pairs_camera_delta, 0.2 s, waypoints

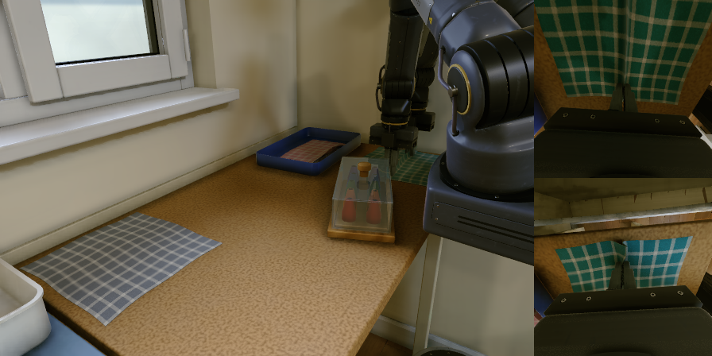R 436 -82 1176, 4 93 37, 82 18 -55, 2. L 331 -20 1035, 4 93 37, 82 19 -55, 2. Base. Camera 397, -4 -93 -37

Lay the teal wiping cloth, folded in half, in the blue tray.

R: position x=-1 y=-11 z=-5 grip=+1 | L: position x=+0 y=-12 z=-6 rotation rx=+0.1 ry=+0.0 rz=+0.0 grip=-2 | base forward=+0 left=+0 turn_left=+0.0
